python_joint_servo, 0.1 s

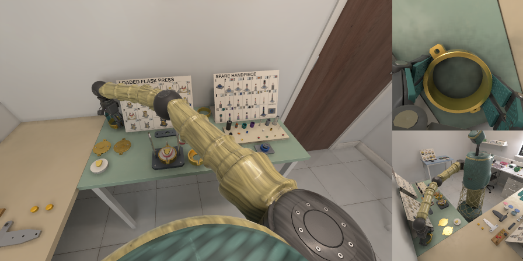R joints 87 5 78 34 98 81 -85, 1024 -36 796, 0 0 -100, 91 41 0, 90. Torso joints 591. Base. Head -33 44. Camera 119 -46 1444, 60 -40 -70, -55 -83 0
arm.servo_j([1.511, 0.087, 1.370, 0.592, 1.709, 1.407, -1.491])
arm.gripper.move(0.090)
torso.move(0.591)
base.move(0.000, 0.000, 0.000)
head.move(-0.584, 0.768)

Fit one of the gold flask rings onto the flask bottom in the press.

arm.servo_j([1.516, 0.090, 1.370, 0.601, 1.709, 1.410, -1.486])
arm.gripper.move(0.080)
head.move(-0.581, 0.768)
